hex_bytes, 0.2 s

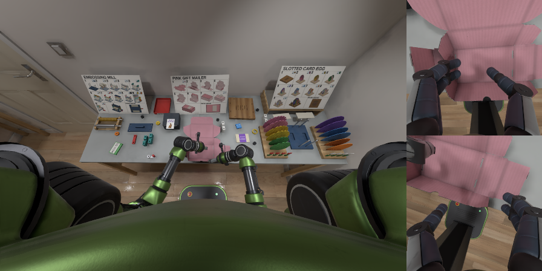R 95 859 251, -21 94 26, 93 10 36, 101, tips 0 -60 146, 12 59 147, -12 58 147. L -38 854 327, -2 94 35, 98 8 -17, 47, tips 0 32 145, 12 -32 146, -12 -32 146. Base. Head 0 64. Camera 951, 0 90 43, 100 0 0

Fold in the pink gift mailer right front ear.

63A78C7FE8E188D67B4248008208008007E17FF8007DD7FF7578279C880080080094680080F7FF8007F07FF8007F07FF800800800800800
